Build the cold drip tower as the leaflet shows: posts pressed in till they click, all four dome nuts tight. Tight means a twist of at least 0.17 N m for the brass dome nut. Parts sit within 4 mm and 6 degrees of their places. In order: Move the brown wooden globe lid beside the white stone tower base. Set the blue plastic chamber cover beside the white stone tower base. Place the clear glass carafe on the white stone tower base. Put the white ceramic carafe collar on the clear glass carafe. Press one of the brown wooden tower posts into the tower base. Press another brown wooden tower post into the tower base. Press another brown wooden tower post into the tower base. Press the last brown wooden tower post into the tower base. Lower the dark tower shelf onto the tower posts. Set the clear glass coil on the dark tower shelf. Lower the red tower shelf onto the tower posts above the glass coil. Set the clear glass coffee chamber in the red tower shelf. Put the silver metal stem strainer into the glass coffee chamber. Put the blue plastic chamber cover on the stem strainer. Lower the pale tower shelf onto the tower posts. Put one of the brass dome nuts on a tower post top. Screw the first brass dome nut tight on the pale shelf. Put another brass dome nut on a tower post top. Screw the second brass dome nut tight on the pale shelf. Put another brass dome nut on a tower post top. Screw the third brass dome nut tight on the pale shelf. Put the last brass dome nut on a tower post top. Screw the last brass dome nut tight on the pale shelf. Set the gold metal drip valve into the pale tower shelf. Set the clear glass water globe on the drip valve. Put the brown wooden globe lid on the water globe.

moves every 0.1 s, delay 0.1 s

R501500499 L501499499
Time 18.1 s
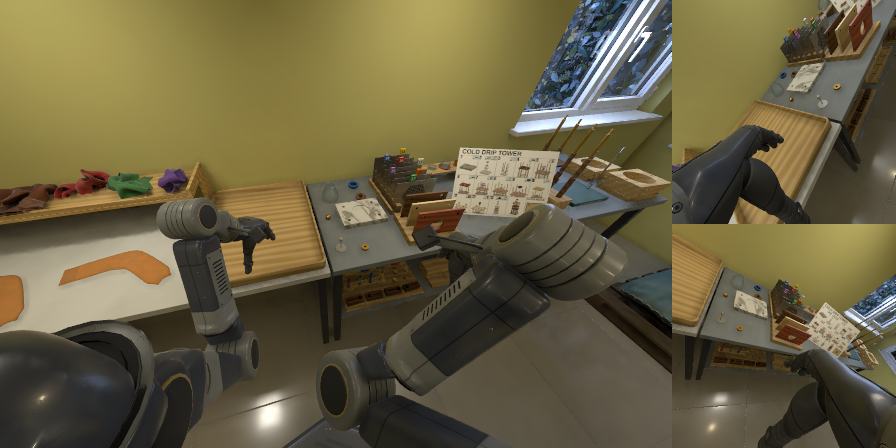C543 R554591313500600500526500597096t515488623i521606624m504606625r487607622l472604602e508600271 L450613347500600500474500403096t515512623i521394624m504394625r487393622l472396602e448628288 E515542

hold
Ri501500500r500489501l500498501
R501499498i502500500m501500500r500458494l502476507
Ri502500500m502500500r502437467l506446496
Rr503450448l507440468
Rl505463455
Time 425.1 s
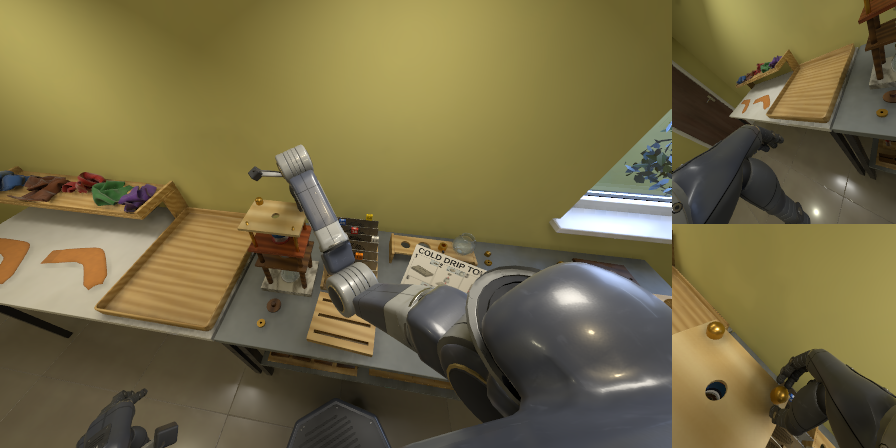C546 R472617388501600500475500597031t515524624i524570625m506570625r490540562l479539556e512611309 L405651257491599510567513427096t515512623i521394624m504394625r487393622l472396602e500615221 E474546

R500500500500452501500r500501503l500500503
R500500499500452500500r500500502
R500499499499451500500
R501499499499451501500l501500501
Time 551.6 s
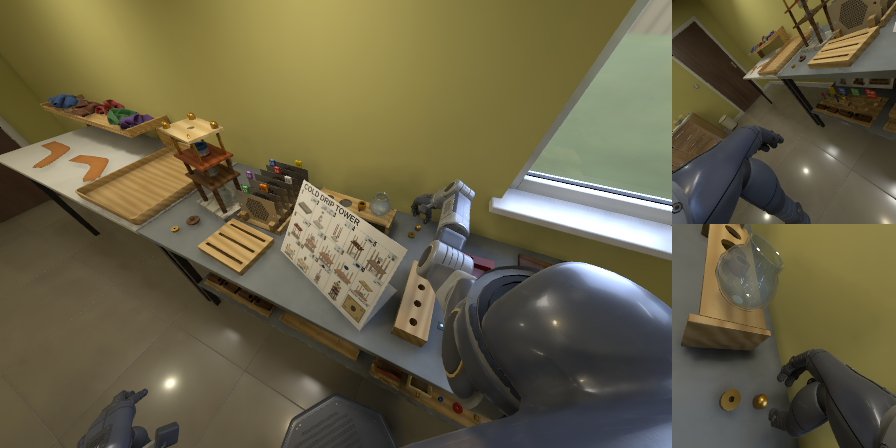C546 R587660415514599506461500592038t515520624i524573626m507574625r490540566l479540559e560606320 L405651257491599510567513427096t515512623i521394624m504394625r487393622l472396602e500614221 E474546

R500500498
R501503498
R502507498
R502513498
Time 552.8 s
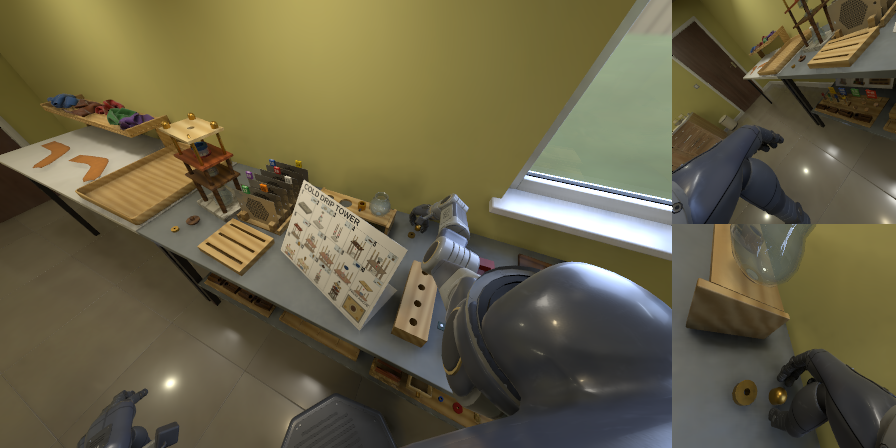C546 R588673415513599506461500592038t515520624i524573626m507574625r490540566l479540559e563603321 L405651257491599510567513427096t515512623i521394624m504394625r487393622l472396602e500614221 E474546

hold
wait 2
Rt500505500i500494500m500495500
hold
Rt500505500i500494500m500495500
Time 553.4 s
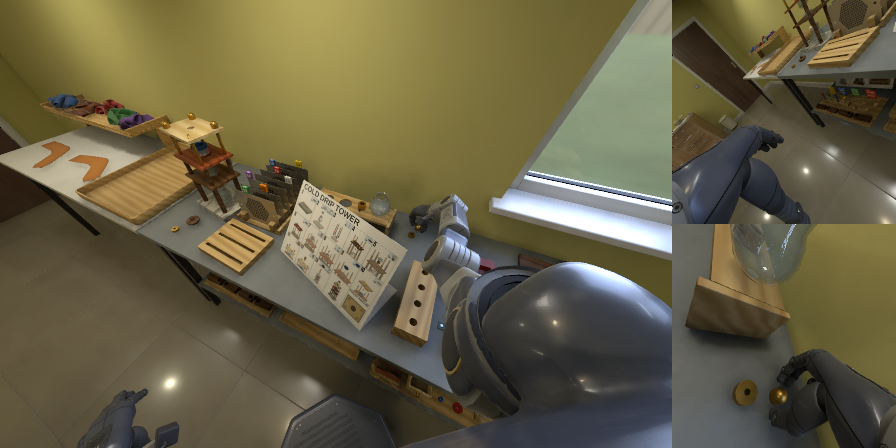C546 R588673415513599506461500592031t515524624i524569626m507570625r490540566l479540559e563603321 L405651257491599510567513427096t515512623i521394624m504394625r487393622l472396602e500614221 E474546

Rt500504500i500494500m500495500
Rt500504500i500494500m500495500
Rt500504500i500494500m500495500
Rt500505500i500494500m500495500
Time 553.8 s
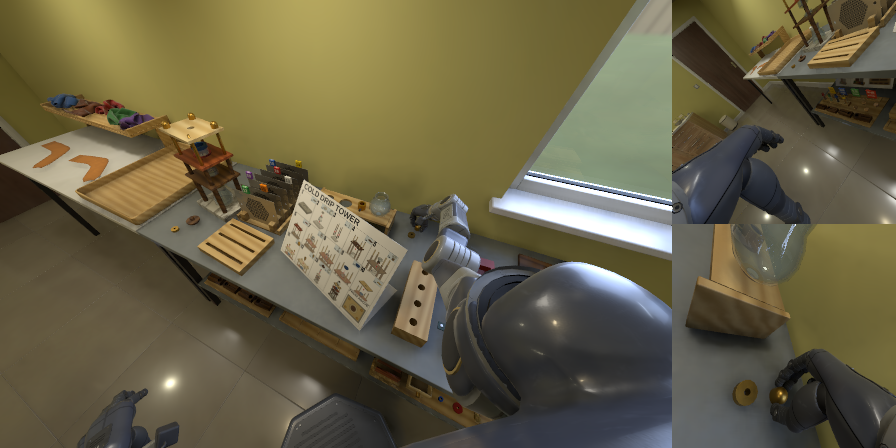C546 R588673415513599506461500592021t515528625i524563626m507564625r490540566l479540559e563603321 L405651257491599510567513427096t515512623i521394624m504394625r487393622l472396602e500614221 E474546

Rt501500500i500499499m500495500
Rt501505498i499496498m500499499
Rt501513497i499494498m499497498r500500498l500500498
Rt501517495i499492498m499495497r500500497
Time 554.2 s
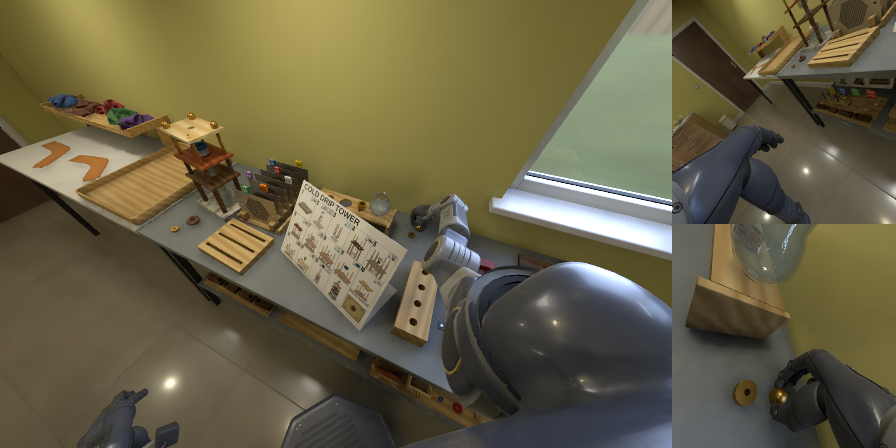C546 R588673415513599506461500592019t515528624i524561625m506563625r490540566l479540559e563603321 L405651257491599510567513427096t515512623i521394624m504394625r487393622l472396602e500614221 E474546

Rr500500497l500500497
Rt502515496i498490497m500493498r500500497
R498491498t502515496r500500497l501501498
R497476497r500500497l501501498
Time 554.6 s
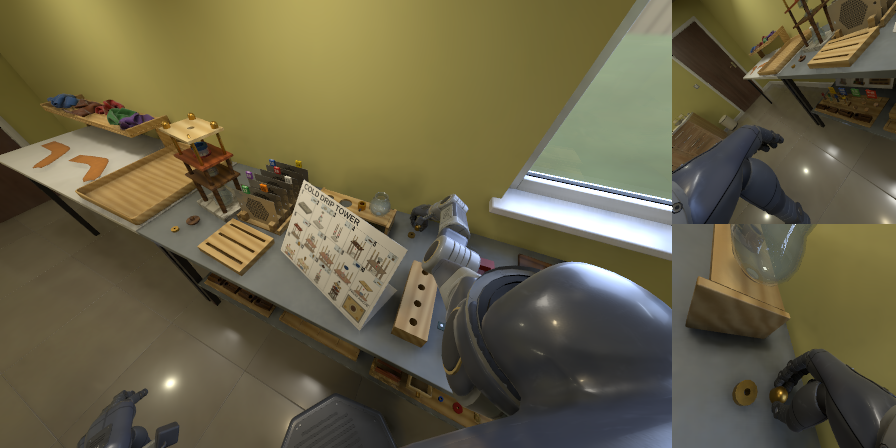C546 R587672415513599506461500592017t514530624i525561626m506562625r490540562l479540556e562604321 L405651257491599510567513427096t515512623i521394624m504394625r487393622l472396602e500614221 E474546

R489463493
R478457487500498500500t503517495i498490497m500494497r500500497l500500498
R469455483500496500500i498489497m500493497l500500498
R464453480500496500500r500501498l500500498
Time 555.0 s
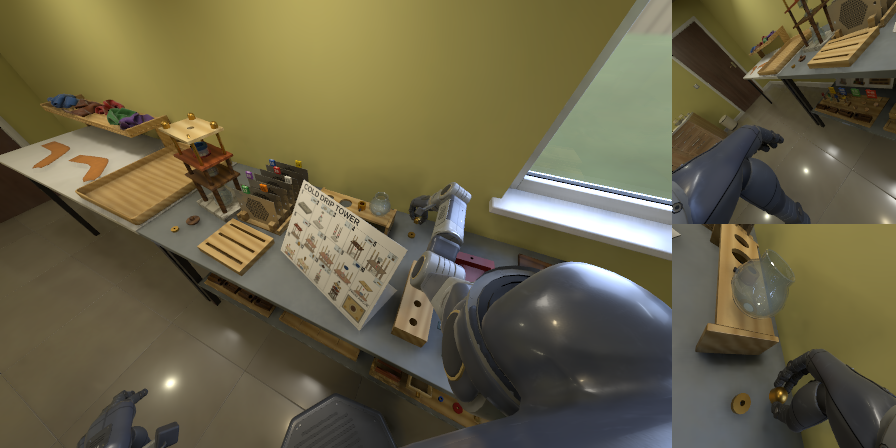C546 R579654410514599507458499591017t515530624i525561626m506562625r490540559l479541553e555613315 L405651257491599510567513427096t515512623i521394624m504394625r487393622l472396602e500614221 E474546

R461452479499496500500i497489496r500501498l500501498
R460452478499496500500
R460452478499496501500
R459452478499495501500r499502499
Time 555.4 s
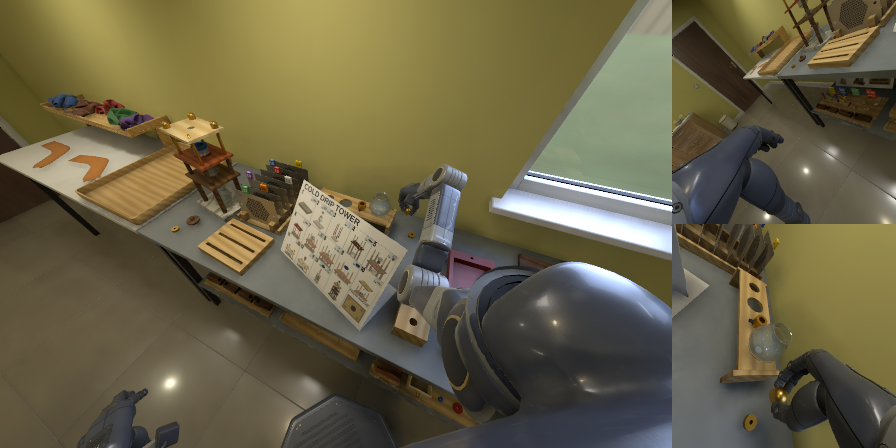C546 R562633401514599508453499588017t515529624i524561626m506562625r490541557l478541551e548617312 L405651257491599510567513427096t515512623i521394624m504394625r487393622l472396602e500614221 E474546

R458455478499495500500
R457462477499496500500
R460477478499496501500
R469502483499497501500
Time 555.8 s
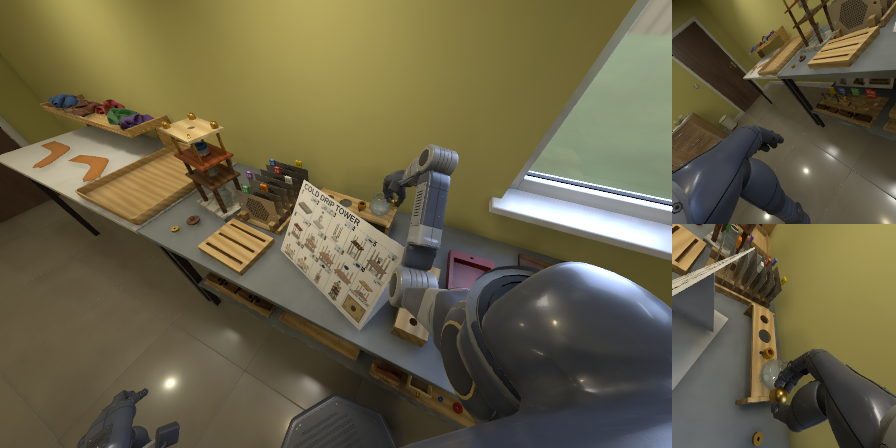C546 R544618392513599508447500585017t515529624i524561626m506562625r490542556l478542551e543618312 L405651257491599510567513427096t515512623i521394624m504394625r487393622l472396602e500614221 E474546

R480516489499498500500
R492511495 L500500499
R498502498
hold
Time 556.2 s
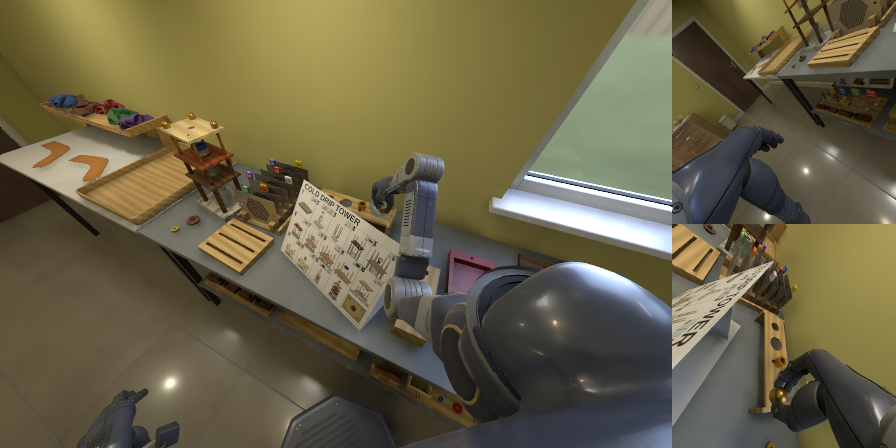C546 R539623389513599508446501584017t515529624i524561626m506562625r490542556l478542551e541621308 L405651257491599510567513427096t515512623i521394624m504394625r487393622l472396602e500614221 E474546

hold
R500498499 L499499499
R500494499e498495500 L499495499e499496500
R500488499e498488500 L500489498e500488500
R499481499e499482500 L500483498e500482500
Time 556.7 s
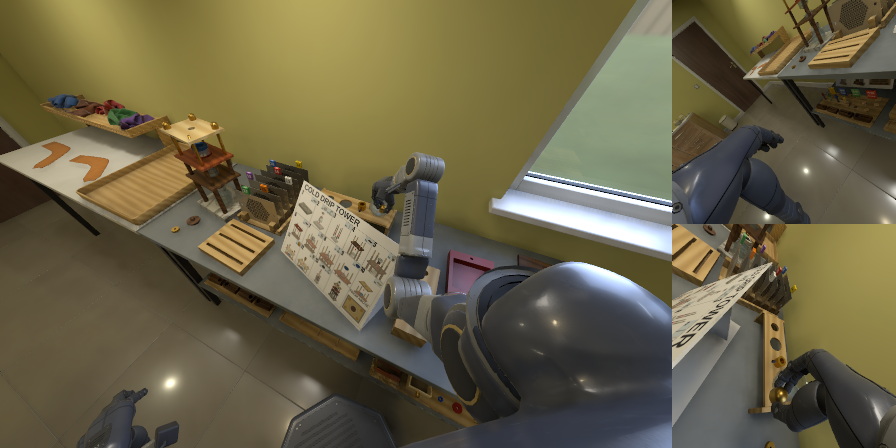C546 R539623389513599508446501584017t515529624i524561626m506562625r490542556l478542551e540621308 L405651256491599510567513427096t515512623i521394624m504394625r487393622l472396602e500614221 E474546

R500476498e500479501 L500478499e499481500
R500473498e500478502 L500475499e498481500
R500475499e500478502 L500476499e499481500
R499478499e500479501 L499478499e499481500
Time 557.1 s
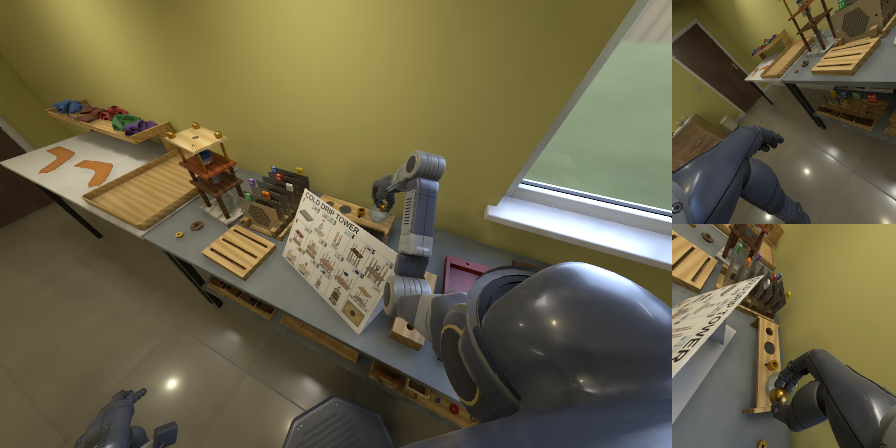C546 R539621389513599508446500584017t515529624i524561626m506562625r490542556l478542551e540620309 L405649257491599510567513427096t515512623i521394624m504394625r487393622l472396602e500615221 E474546

R499480499e500480500 L499480499e499481500
R500479499e500480500 L500480498e500480500
R500479499e500480500 L500480498e500480500
R500479498e499480499 L500481499e500480500
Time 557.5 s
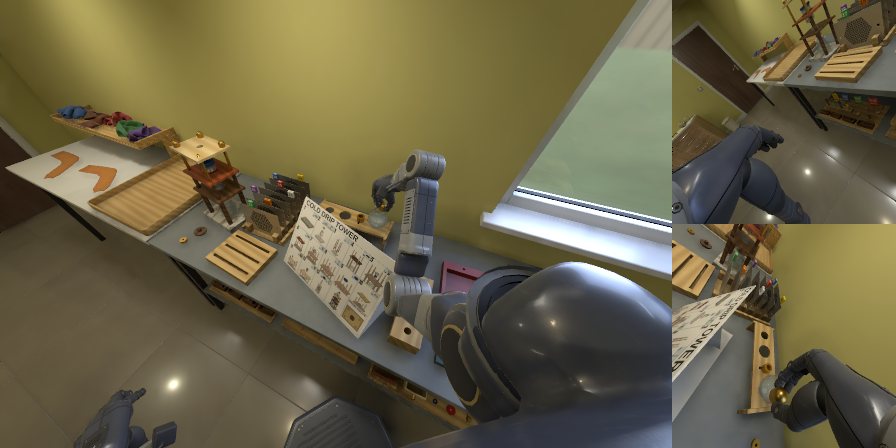C546 R539621389513599508446501584017t515529624i524561626m506562625r490542556l478542551e540620309 L405649256491599510567513427096t515512623i521394624m504394625r487393622l472396602e500615221 E474546

R500479498e499480499 L500480499e499480500
R499479499e500480500 L500480499e500480500
R499480499e500481499 L499481498e500481500
R500480499e500481499 L499481498e500481500
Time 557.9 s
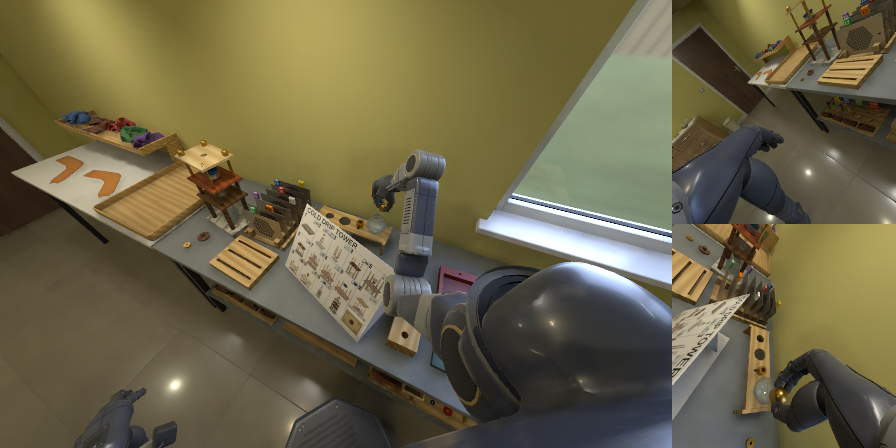C546 R539621389513599508446501584017t515529624i524561626m506562625r490542556l478542551e540620309 L405649257491599510567513427096t515512623i521394624m504394625r487393622l472396602e500615221 E474546

R500481498e500481499 L500482499e500480500
R500485498e500483497 L500486499e501479500
R499491498e500489497 L500493499e501487500
Re499497499
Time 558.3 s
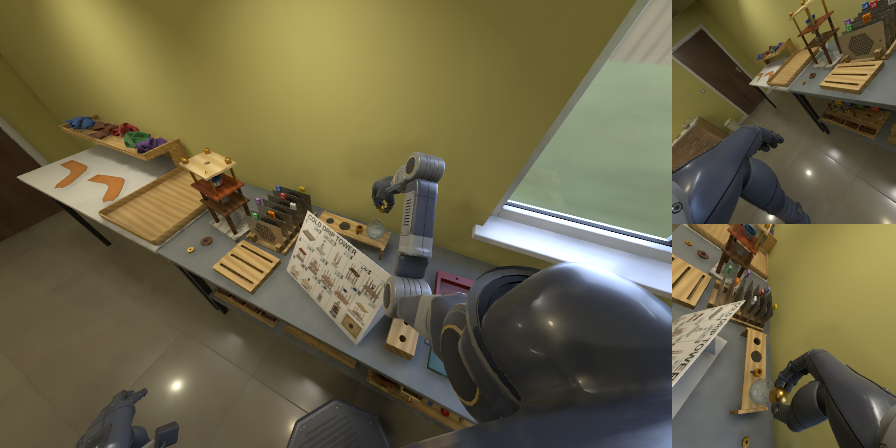C546 R539623389513599508446501584017t515529624i524561626m506562625r490542556l478542551e540621308 L405651257491599510567513427096t515512623i521394624m504394625r487393622l472396602e500614221 E474546

R500499499
Rt501517494m500494497
hold
hold
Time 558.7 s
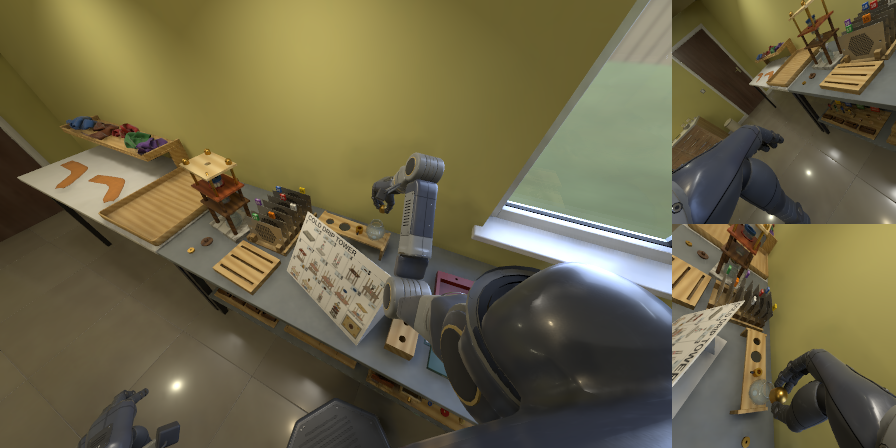C546 R539623389513599508446501584017t514529624i524561626m506562625r490542556l478542551e540621308 L405651257491599510567513427096t515512623i521394624m504394625r487393622l472396602e500614220 E474546

B502501500
B507505500
B514511500
B522516500
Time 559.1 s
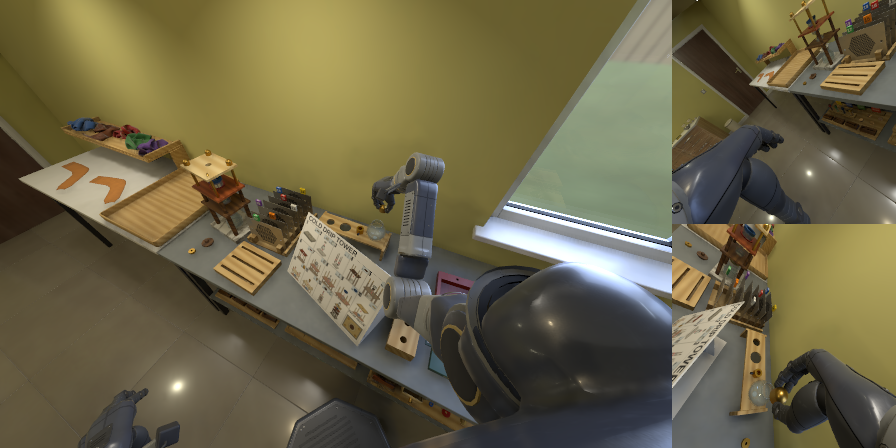C546 R538623389512599508446500584017t513529624i524561626m506562625r490542556l478542551e538621309 L404651257491599510567513427096t515512623i521394624m504394625r487393622l472396602e498615221 E474546

Rt503517495 L495501500 B529521500
B535526501
B540531501
B544534500
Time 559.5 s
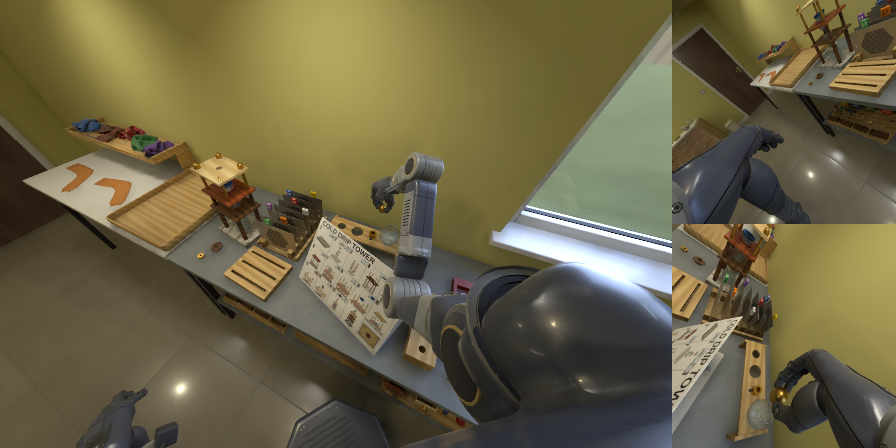C546 R538623389513599508445501584017t514529624i524561626m506562625r490542556l478542551e539621308 L405651257491599510567513427096t515512623i521394624m504394625r487393622l472396602e499615221 E474546

B548536500
B551538500
B553540500
R499499499 B554541501
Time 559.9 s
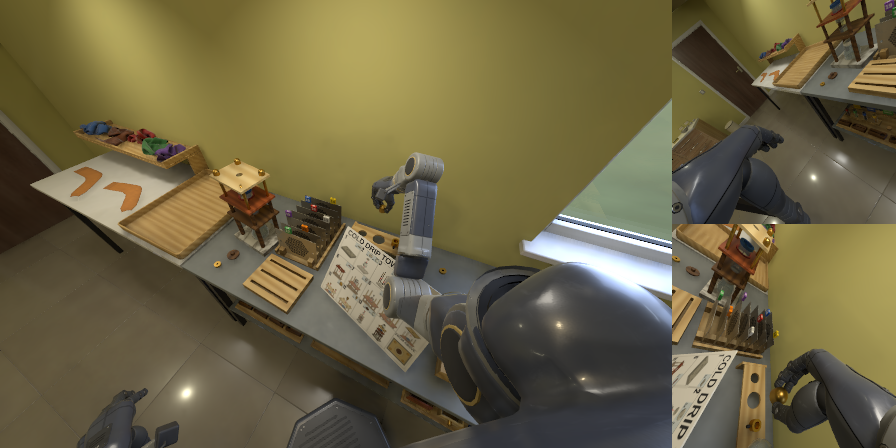C546 R539623389513599508446501584017t514529624i524561626m506562625r490542556l478542551e540621308 L405651257491599510567513427096t515512623i521394624m504394625r487393622l472396602e499615221 E474546

B554540501
B553539500
B550537500
B546535501
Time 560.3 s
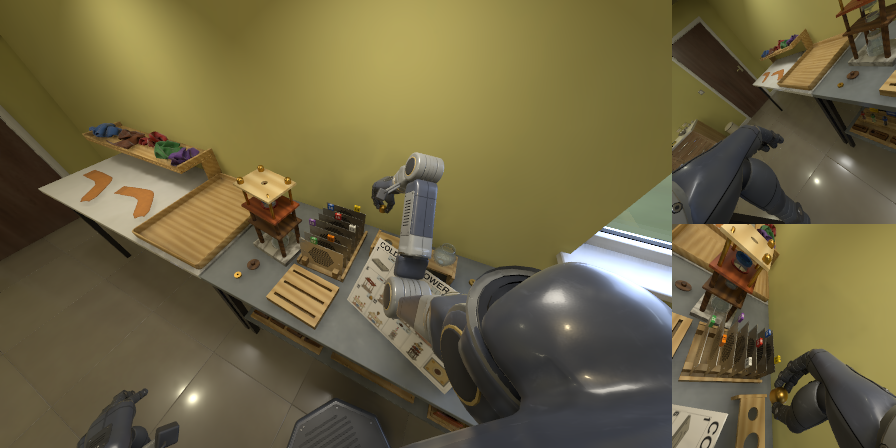C546 R539623389513599508446501584017t514529624i524561626m506562625r490542556l478542551e541621307 L406651256492599510567513427096t515512623i521394624m504394625r487393622l472396602e501614220 E474546

B542532501
B537528500
B531523500
B525518500
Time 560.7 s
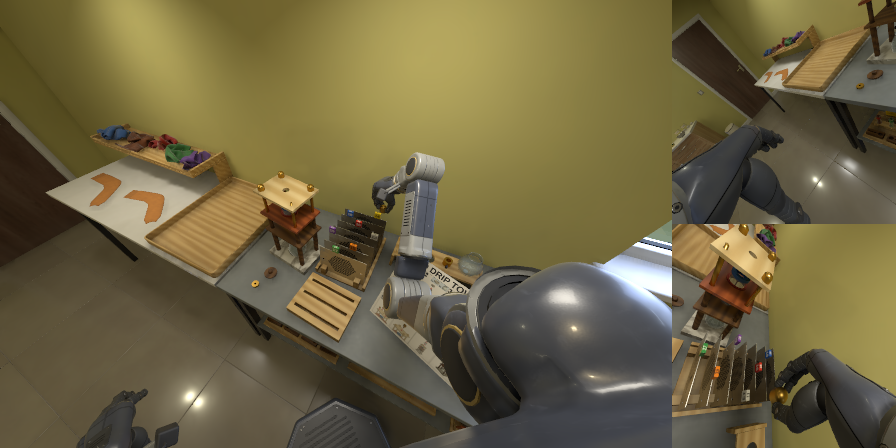C546 R540623389513599508446501584017t514529624i524561626m506562625r490542556l478542551e541621307 L406651256492599510567513427096t515512623i521394624m504394625r487393622l472396602e501614220 E474546

Rt504517495 B518513500
B510508500
hold
R502499498501500501500
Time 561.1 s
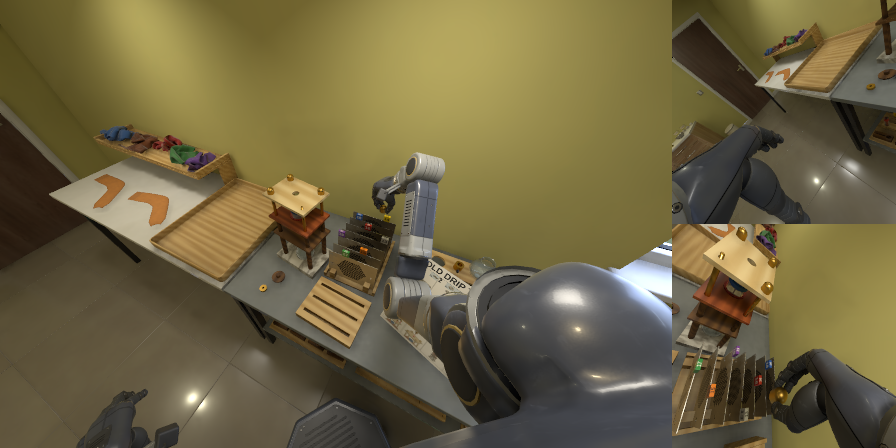C546 R540623388513599508446501584017t515529624i524561626m506562625r490542556l478542551e541621307 L406651256492599510567513427096t515512623i521394624m504394625r487393622l472396602e501614220 E474546

R502499498
hold
hold
hold
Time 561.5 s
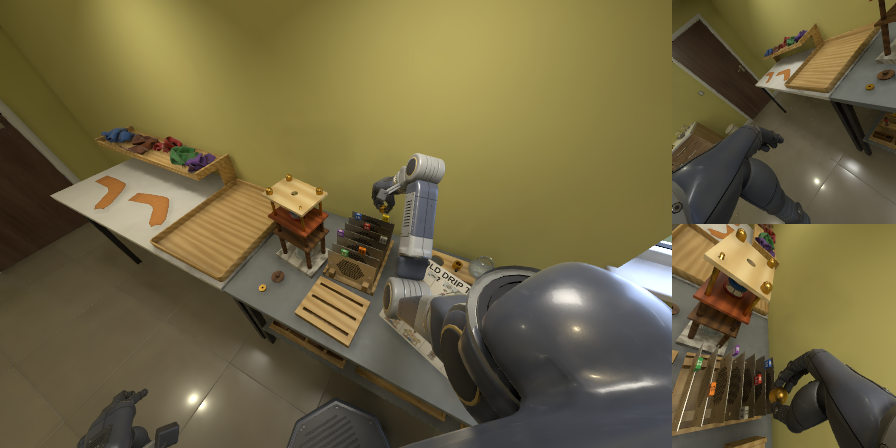C546 R539623389512599508446500584017t515529624i524561626m506562624r490542556l478542551e540621308 L405651257491599510567513427096t515512623i521394624m504394625r487393622l472396602e500614221 E474546

hold
hold
hold
hold
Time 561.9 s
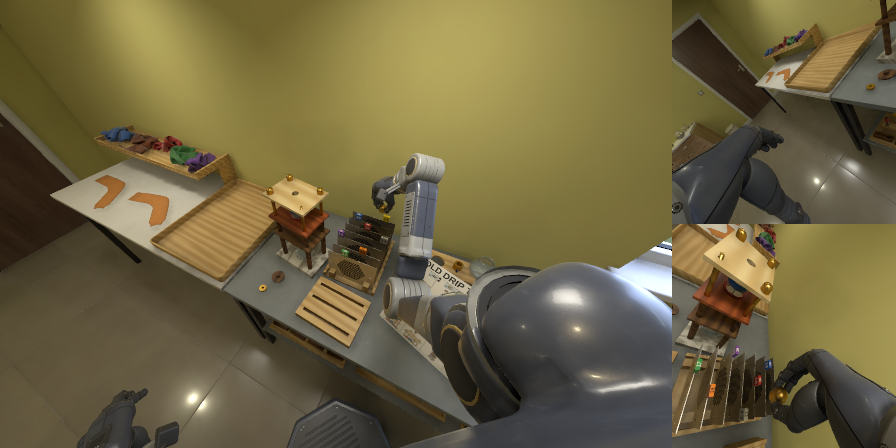C546 R539623389512599508446500584017t515529624i524561626m506562624r490542556l478542551e540621307 L405651257491599510567513427096t515512623i521394624m504394625r487393622l472396602e500614221 E474546

R485494498500494500500
R468489497500487500500
R455486497500482500500
R448484496500479500500
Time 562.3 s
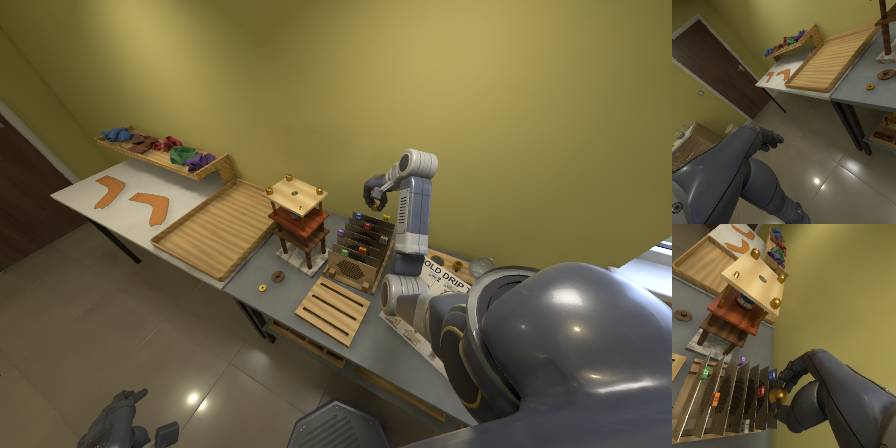C546 R527619389511599510432500573017t515529624i524561626m506562624r490542556l478542551e538619310 L405651257491599510567513427096t515512623i521394624m504394625r487393622l472396602e500614221 E474546

R444481495500477500500
R443481495500477500500
R443481496500477500500
R443481495500476501500
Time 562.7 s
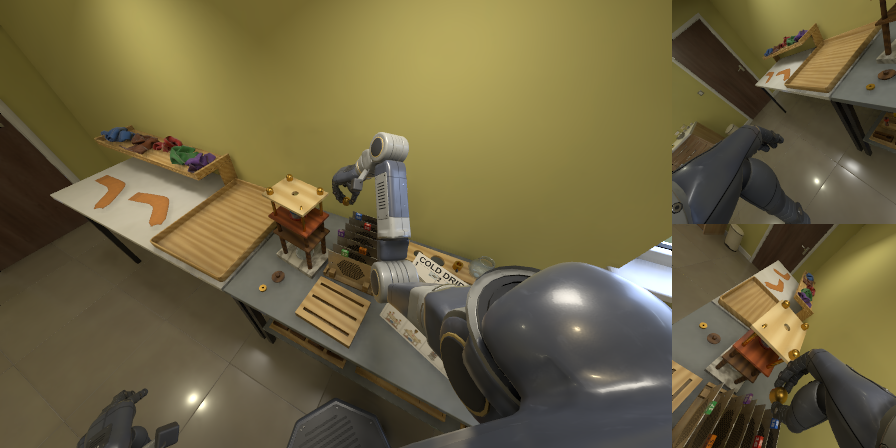C546 R502611387507599513411501545017t515529624i524561626m506562624r490542556l478542551e531612317 L405651257491599510567513427096t515512623i521394624m504394625r487393622l472396602e500614221 E474546

R444481495500476501500
R446483496500478500500t502517495m500494498
R452489496500482500500
R461497497501487501500
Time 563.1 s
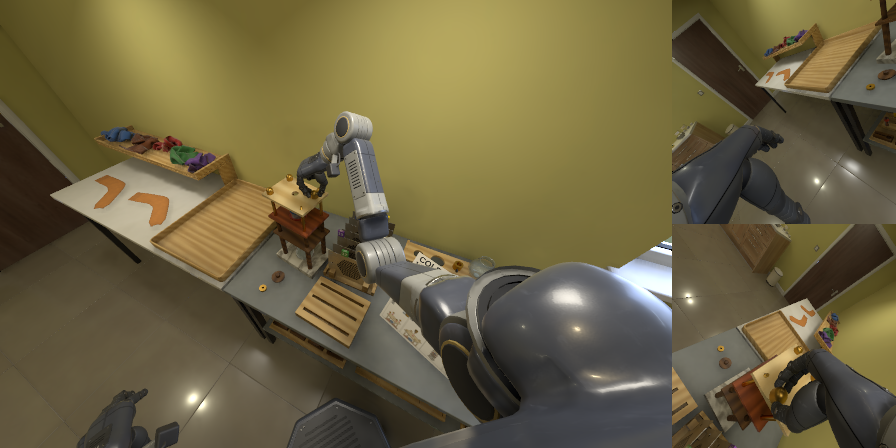C546 R478605386503599514401501513017t515529624i524561626m506562625r490542556l478542551e523601323 L405651256491599510567513427096t515512623i521394624m504394625r487393622l472396602e500614220 E474546

R477507498501493501500
R491515498
R499512498
hold
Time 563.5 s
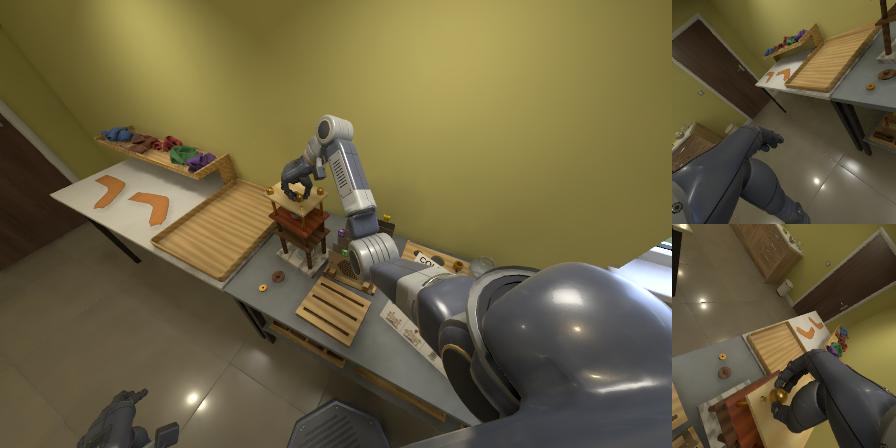C546 R472609385502599515400501507017t515529624i524561626m506562625r490542556l478542551e521602322 L405651256491599510567513427096t515512623i521394624m504394625r487393622l472396602e500614220 E474546

hold
hold
hold
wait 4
R500504499
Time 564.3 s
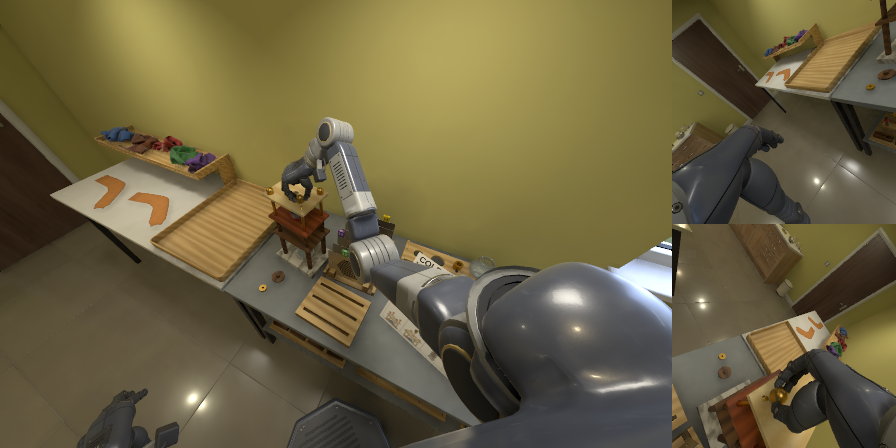C546 R472609386501599515400500507017t515529624i524561626m506562625r490542556l478542551e521602322 L405651256491599510567513427096t515512623i521394624m504394625r487393622l472396602e500614220 E474546

R501508499
R501508498
R500506498
R500507499
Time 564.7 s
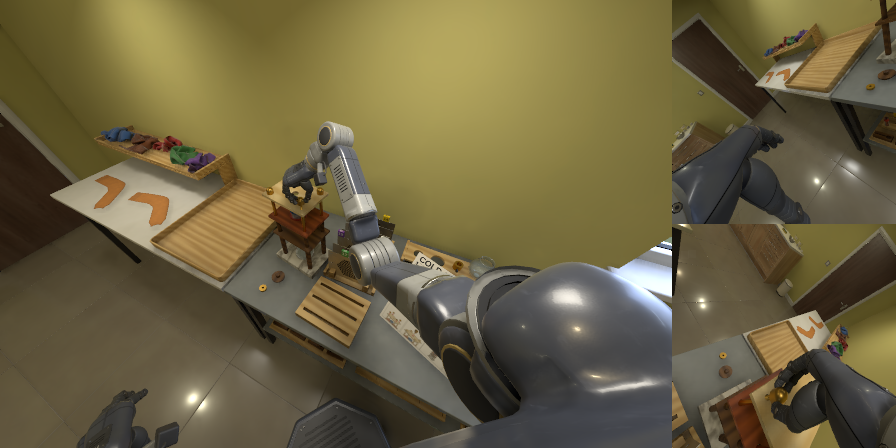C546 R472613385501599515400500507017t515529624i524561626m506562625r490542556l478542551e522604321 L405651256491599510567513427096t515512623i521394624m504394625r487393622l472396602e500614220 E474546

R500507499
R500506499
R500504498
R500502498
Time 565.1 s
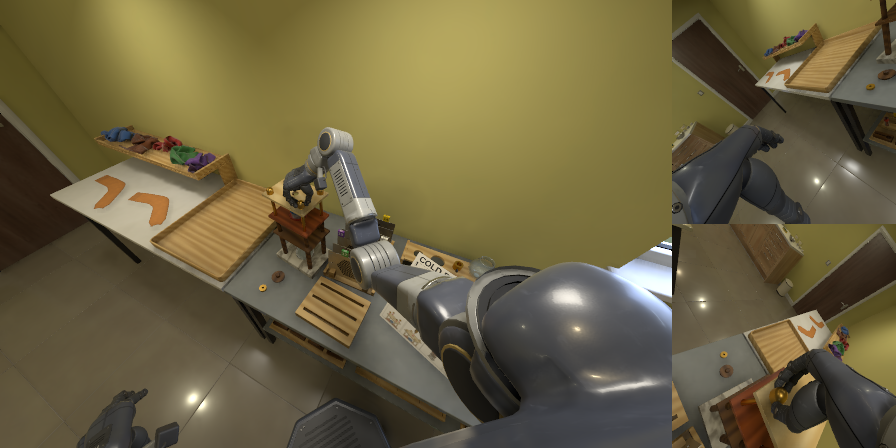C546 R472616386501599515400500507017t515529624i524561626m506562625r490542556l478542551e522605320 L405651256491599510567513427096t515512623i521394624m504394625r487393622l472396602e500614220 E474546

hold
hold
R501501499
R501502499
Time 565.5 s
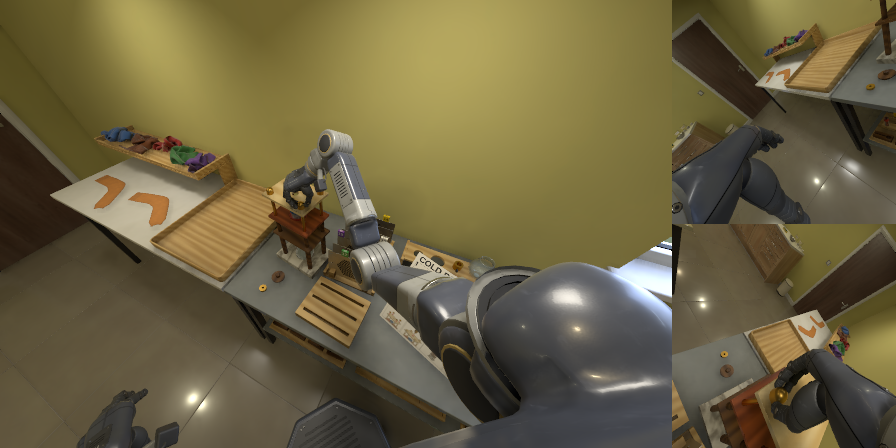C546 R472617386501599515400500507017t515529624i524561626m506562625r490542556l478542551e522605320 L405651256491599510567513427096t515512623i521394624m504394625r487393622l472396602e500614221 E474546

R500501499
hold
hold
R499500499500522500500
R499501499500544500500
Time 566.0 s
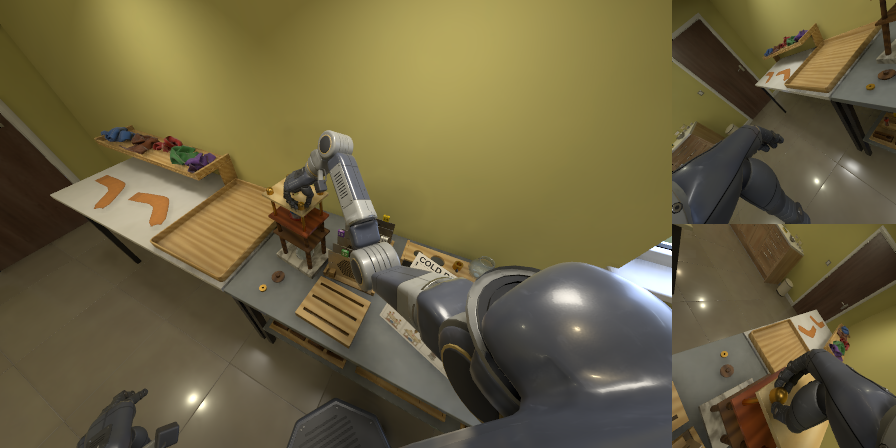C546 R472617386503599514402500520017t515529624i524560626m506561625r490542556l478542551e522607318 L405651257491599510567513427096t515512623i521394624m504394625r487393622l472396602e500614220 E474546

R499501499500551500500
R499500499500552500500
R499500500500552500500
R499501500500552499500
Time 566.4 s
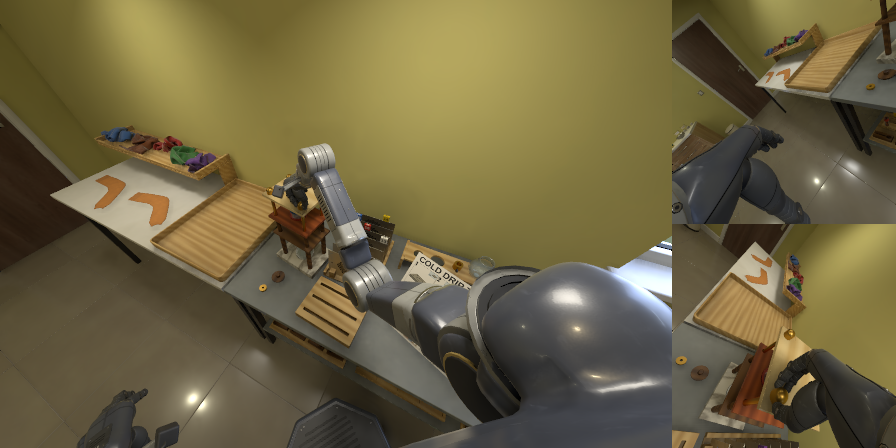C546 R472617386511599508445500583017t514529624i524560625m507562625r490542556l478542551e516612311 L405651257491599510567513427096t515512623i521394624m504394625r487393622l472396602e500614221 E474546

R500500500500553499500
R500500500500553499500
R501500500500552499500
R501500500500551499500
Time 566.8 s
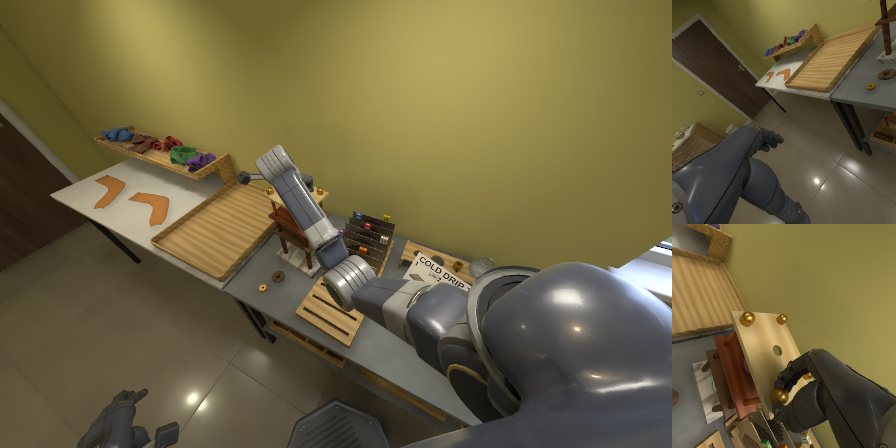C546 R472617386514599497521500598017t513529624i524560625m507562625r490542556l478542551e505604311 L405651257491599510567513427096t515512623i521394624m504394625r487393622l472396602e500614221 E474546

R501500499500546499500
R501500499500540499500
R501500499500533500500
R501500498500518500500
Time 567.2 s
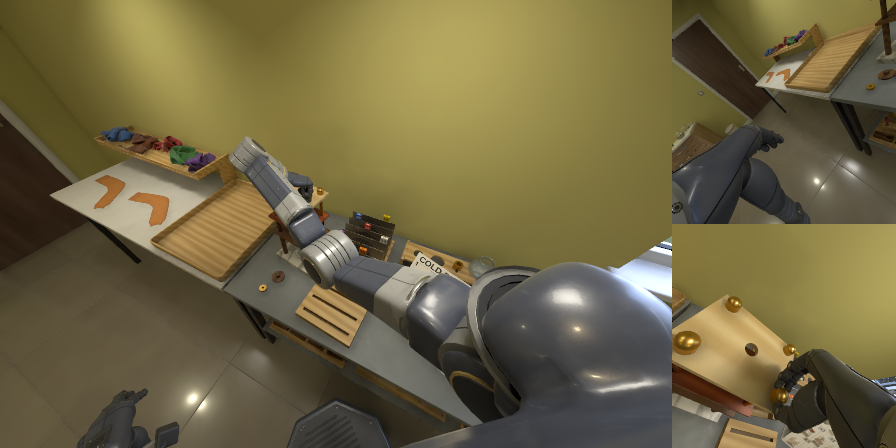C546 R472617386510599489574500567017t513529624i524560625m507562625r490542556l478542551e496587316 L405651257491599510567513427096t515512623i521394624m504394625r487393622l472396602e500614221 E474546

Rt504516496
Rt504512498i499492498m499495498
Rt504514497i499491497m499494498
Rt503509498i499494498m500496498
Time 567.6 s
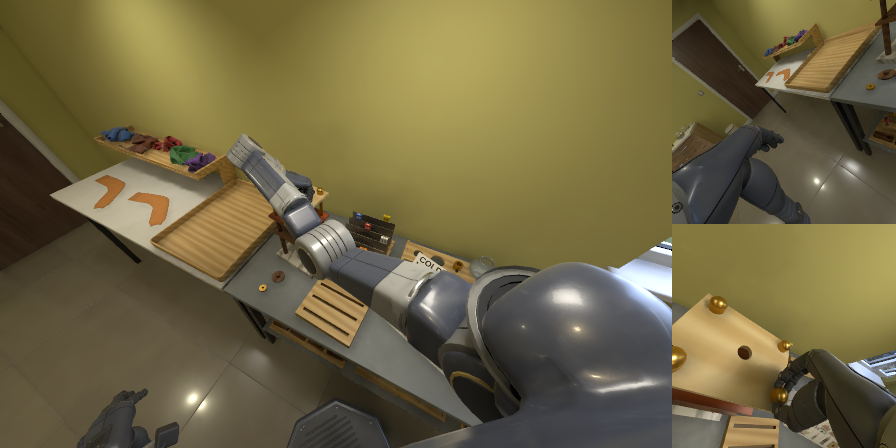C546 R472617386509599489577500564017t514530624i524560626m506563625r490542556l478542551e495586316 L405651256491599510567513427096t515512623i521394624m504394625r487393622l472396602e500614220 E474546

R500500498500498500500t500502499i499498499m501499499
R500500498500493500500t499499500i499501500m501501500
R500500498501481501500t499497500i499502500m500502500
R501500498502470503500t499496500i499503500m500503500
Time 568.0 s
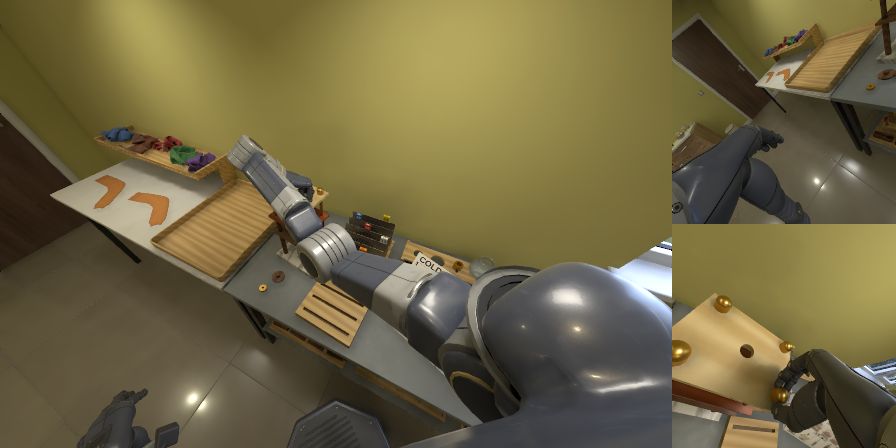C546 R472617386510599491567500574021t514528624i524562626m507565625r490542556l478542551e498592314 L406651256491599510567513427096t515512623i521394624m504394625r487393622l472396602e501614220 E474546

R502500497502464503500t500495500i500506500m500505500r500500501l500500501
R502499498501457504500t501497500i500508499r500500503l500500503
R502499498501451505500r500499503l500499503
R502499499501449505500i500502500r500498507l501498505
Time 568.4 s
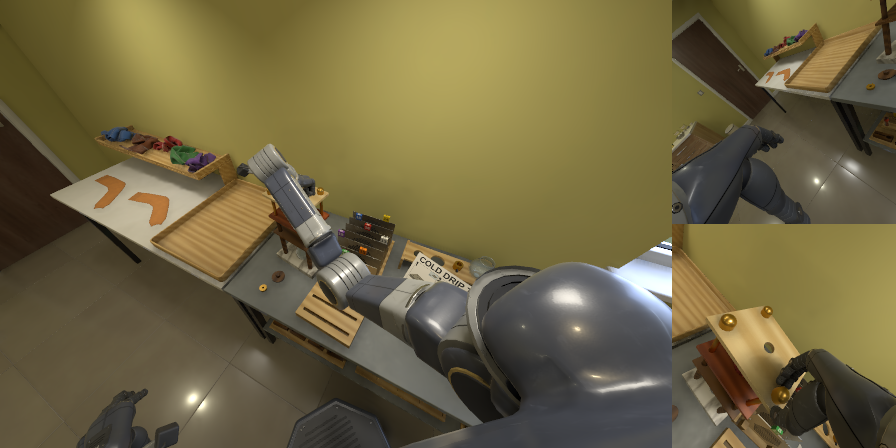C546 R472618386507600499508501600031t514524624i524570625m507570625r490542559l478541553e508608309 L405651257491599510567513427096t515512623i521394624m504394625r487393622l472396602e500614221 E474546

R502499499500449505500l500499503
R502499500498449505500r500500504l500500503
R502499500498449504500r500500502l500500502
R501499500499449503500r500500502
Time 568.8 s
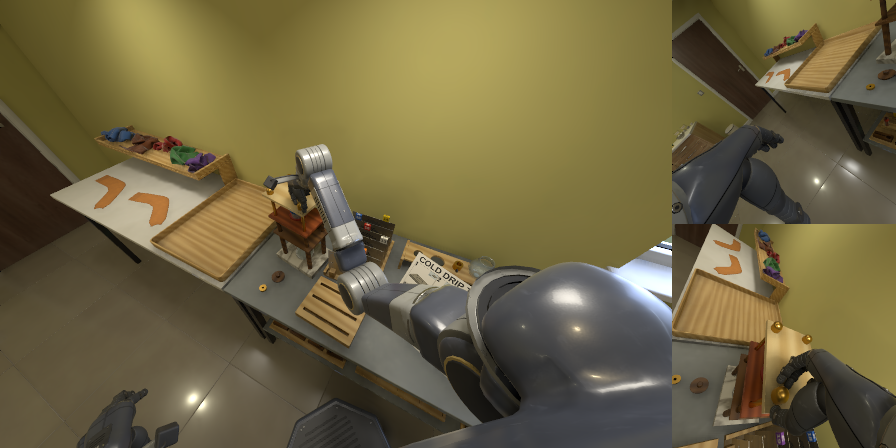C546 R472618386501600500435501576032t514523624i524570625m507570625r490541564l478540558e517612312 L405651257491599510567513427096t515512623i521394624m504394625r487393622l472396602e500614221 E474546

R500499500499448501500
R500498500499448501500l501500501
R500498499499450501500
R500498498500454501500l500499501
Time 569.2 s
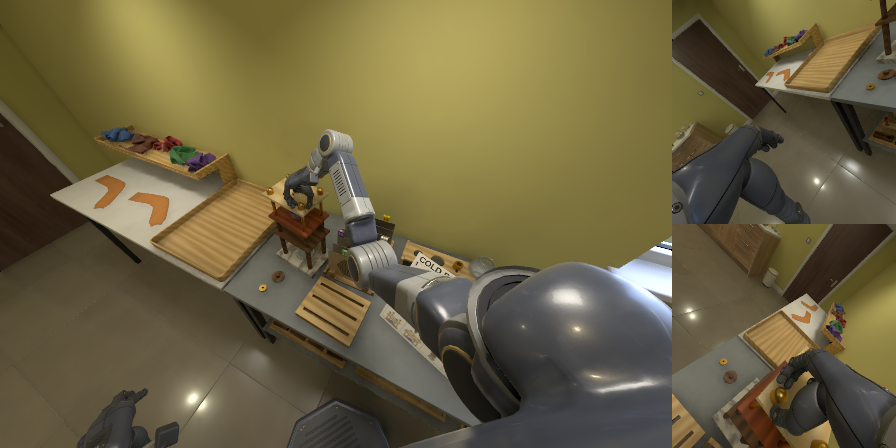C546 R472618386500600500400500508032t514523624i524570625m507570625r490540566l479540559e521600323 L405651257491599510567513427096t515512623i521394624m504394625r487393622l472396602e500614220 E474546

R500498498500459501500l500499501
R501498498500471500500
R501498498500487500500
hold
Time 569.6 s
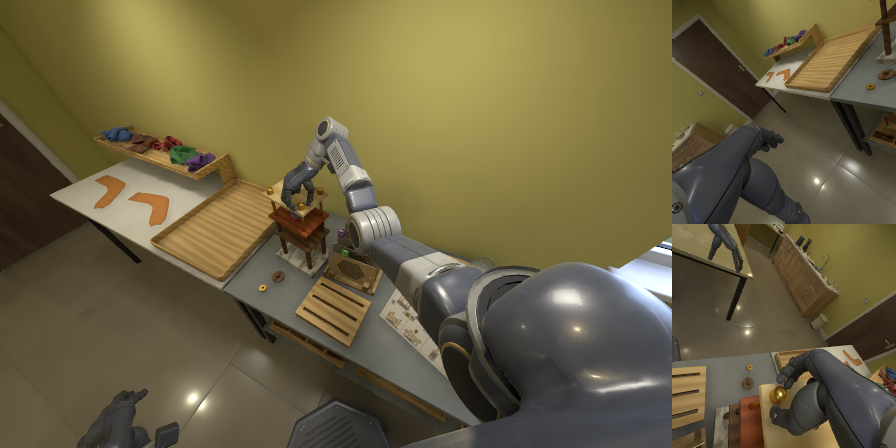C546 R472617386500600500406500465032t514523624i524570625m507570625r490540566l478539560e520586330 L405651256491599510567513427096t515512623i521394624m504394625r487393622l472396602e500614220 E474546

hold
R500500499500502500500t501505500i500495500m500495500
R499500499500503500500
R500500498500505500500t500505500i500494500m500495500
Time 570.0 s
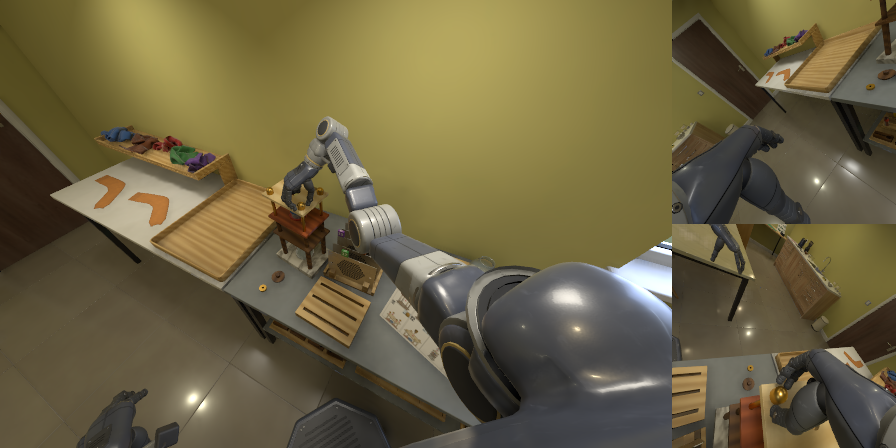C546 R472617386500600500405500467024t515527624i524566626m507566625r490540566l478539560e520587330 L405651256491599510567513427096t515512623i521394624m504394625r487393622l472396602e500614220 E474546

R500499498500509500500t500504500i500494500m500495500
R500499499500522500500t500501500i500499500m500499500
R500500499501535500500t501512497i499495498m499495498r500500499l501500499
R500500498501543500500t503523492i498490496m499491495r500500497l501500497
